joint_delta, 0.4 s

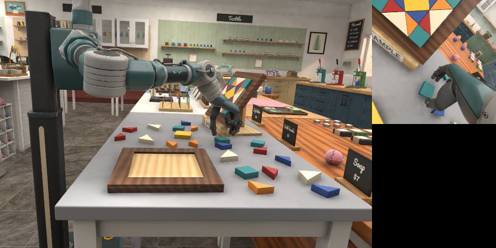R joints 54 72 -57 109 61 -59 31, 542 -297 41, 0 0 -100, 99 13 0, 53, tips 15 13 124, 24 81 125, 6 81 125, -10 40 67, -22 39 60. Torso joints 655. Base. Camera 205 -1135 261, 23 95 -22, 97 -22 5

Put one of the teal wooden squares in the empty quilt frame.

R482497493497482520508501t500500500i500500500m500500500r500500499l501500499 B500500500
